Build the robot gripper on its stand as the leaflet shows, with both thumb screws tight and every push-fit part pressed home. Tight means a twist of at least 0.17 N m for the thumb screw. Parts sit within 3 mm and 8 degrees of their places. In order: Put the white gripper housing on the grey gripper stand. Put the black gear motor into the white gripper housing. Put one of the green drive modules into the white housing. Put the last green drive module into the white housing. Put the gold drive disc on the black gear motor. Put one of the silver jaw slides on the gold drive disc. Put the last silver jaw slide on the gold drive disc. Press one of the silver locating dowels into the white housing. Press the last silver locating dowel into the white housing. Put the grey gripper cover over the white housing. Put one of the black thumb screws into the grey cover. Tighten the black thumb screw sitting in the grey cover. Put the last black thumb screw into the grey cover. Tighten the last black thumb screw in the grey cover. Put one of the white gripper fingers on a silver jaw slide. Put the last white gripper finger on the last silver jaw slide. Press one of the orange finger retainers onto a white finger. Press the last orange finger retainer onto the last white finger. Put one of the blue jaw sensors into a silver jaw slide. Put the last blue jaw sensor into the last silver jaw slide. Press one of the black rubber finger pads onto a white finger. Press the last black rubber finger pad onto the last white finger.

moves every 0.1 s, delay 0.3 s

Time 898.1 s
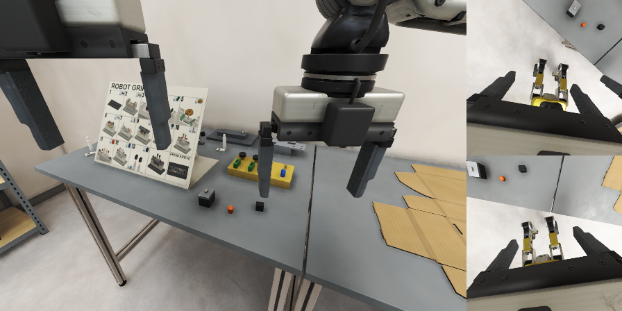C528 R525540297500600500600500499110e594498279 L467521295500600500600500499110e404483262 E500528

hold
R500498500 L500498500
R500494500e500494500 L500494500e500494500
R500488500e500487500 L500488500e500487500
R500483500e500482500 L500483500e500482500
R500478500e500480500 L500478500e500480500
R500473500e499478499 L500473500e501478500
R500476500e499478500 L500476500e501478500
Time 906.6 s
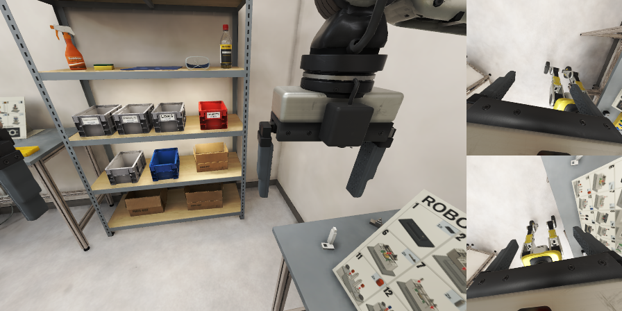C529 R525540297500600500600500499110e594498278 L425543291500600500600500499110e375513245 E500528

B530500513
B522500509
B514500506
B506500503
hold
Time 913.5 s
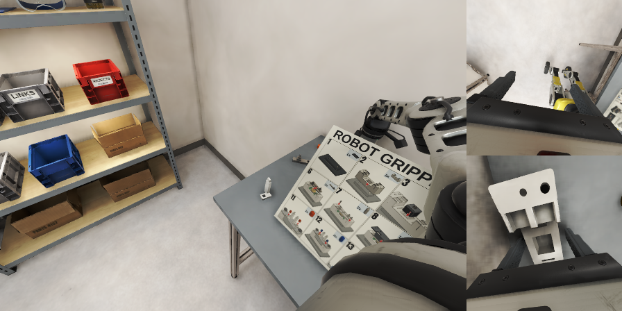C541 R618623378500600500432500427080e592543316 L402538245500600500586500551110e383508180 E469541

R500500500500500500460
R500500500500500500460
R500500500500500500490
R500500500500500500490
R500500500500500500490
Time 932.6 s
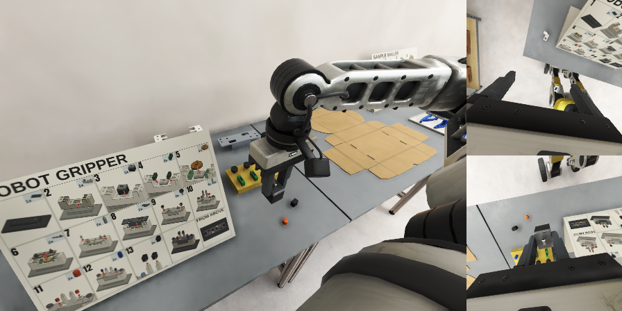C542 R522579311500600500412500452030e594525315 L402539245500600500586500551110e383509180 E469541

R499499500 B500500542
L499500499 B500500554
R499499500 B500500563
R499500500 L500500499 B500500569
L500500499 B500500572
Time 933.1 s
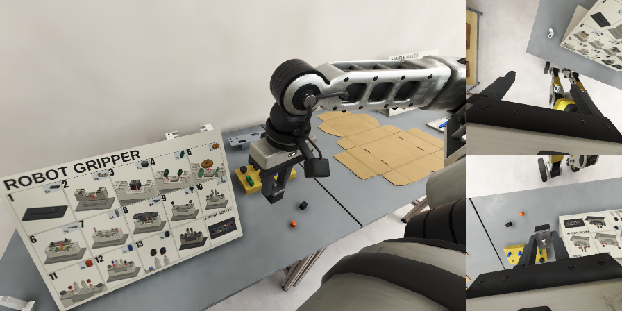C542 R522579311500600500412500452030e594525315 L402539245500600500586500551110e383509180 E469541

B500500572
B500500569
B500500564
B500500555
B500500544
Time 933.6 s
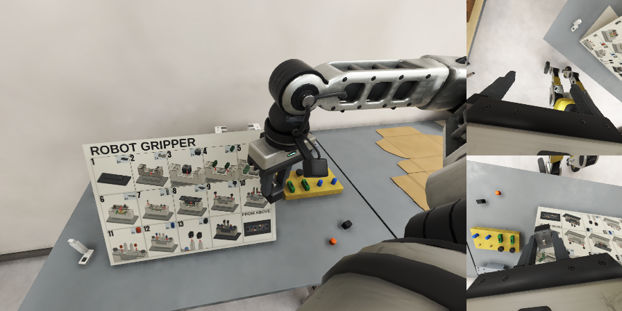C542 R522579311500600500412500452030e594525315 L402539245500600500586500551110e383509180 E469541

B500500531
R501499500 L501500501 B500500516
hold
hold
hold
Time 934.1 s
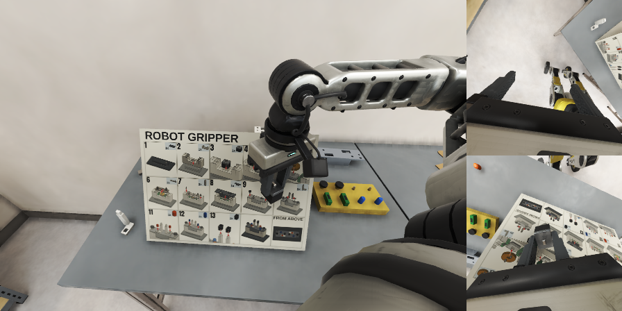C541 R522579311500600500412500452030e594525315 L402539245500600500586500551110e383509180 E469541

hold
R503491502500499500500
R507482506500497500500
R512470511500494500500
R516459515500492500500
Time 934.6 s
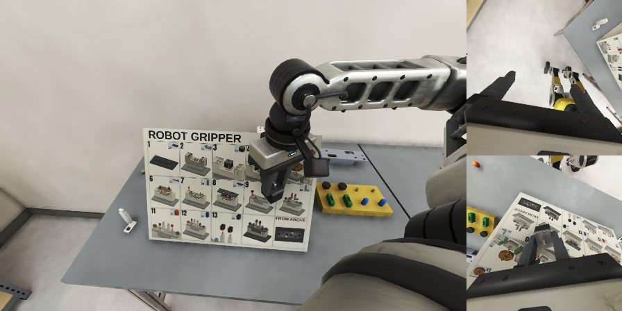C542 R522579311500600500412500452030e594525315 L402539245500600500586500551110e383509180 E469541

R520453521500491500500
R523453527500489499500
R524457534500488499500
R524465541500487500500
R522481547500485500500
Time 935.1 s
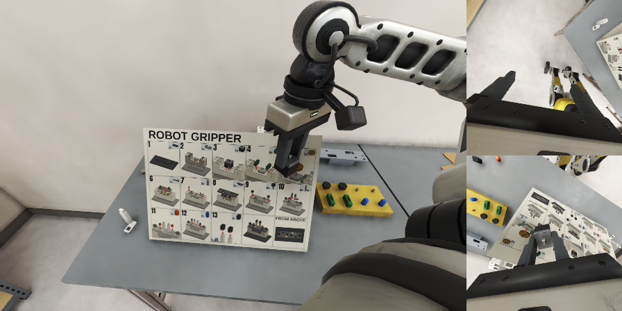C541 R530559320499600500420499441030e600524309 L402539245500600500586500551110e383509180 E469541

R519497552501484499500
R515514554501484499500
R511526554501485499500e494501506
R508535551501486500500e492502508
R506540548501486500500e489502510
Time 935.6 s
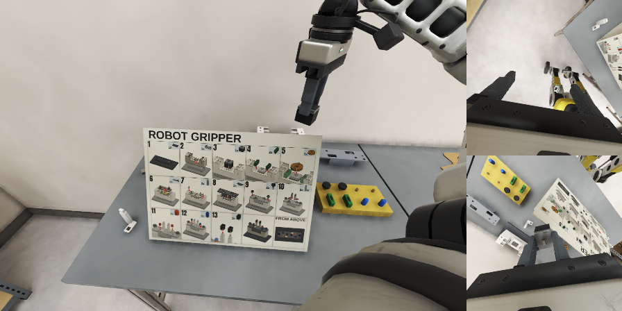C541 R541547341499600499436499423030e599523310 L402539245500600500586500551110e383509180 E469541

R504544546501487499500
R503544545502487499500
R503545544501487500500
R503545544501487500500
R503545543501487499500
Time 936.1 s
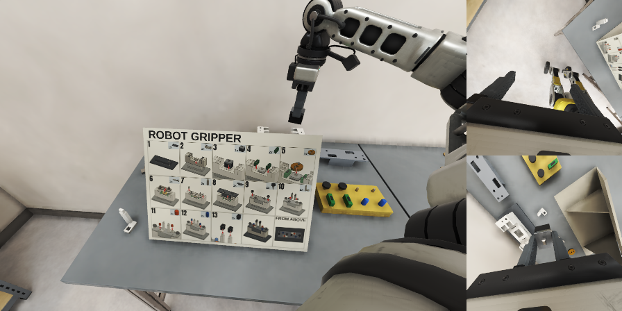C542 R546565367499600499459499409030e594524315 L402539245500600500586500551110e383509180 E469541

R502543541502487499500
R502539535502489499500
R502534528501492500500
R501527518501495500500
R500519509501497499500
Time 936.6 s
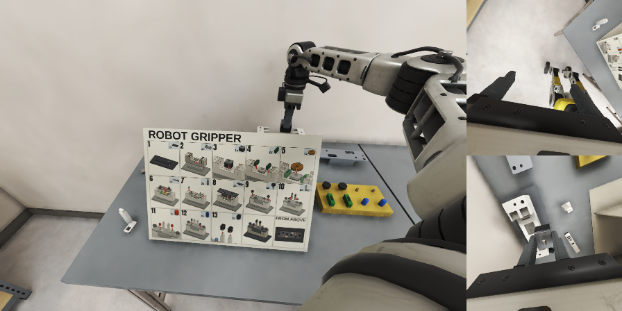C542 R548589390499600499482499402030e578529325 L402539245500600500586500551110e383509180 E469541

R500510503
R500504501
hold
R500500500500499500500
hold
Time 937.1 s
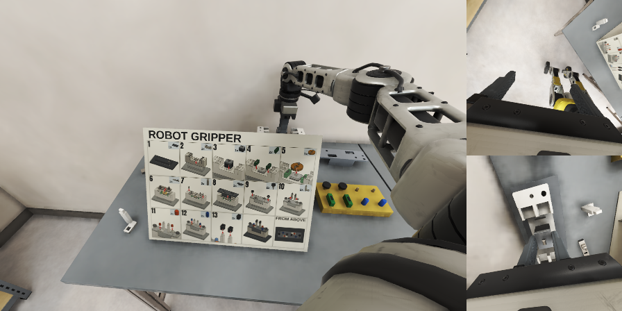C542 R549601399500600500490500400030e567536330 L402539245500600500586500551110e383509180 E469541

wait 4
R500499500
hold
hold
hold
R498500500
R497502501500501501500
R497504501
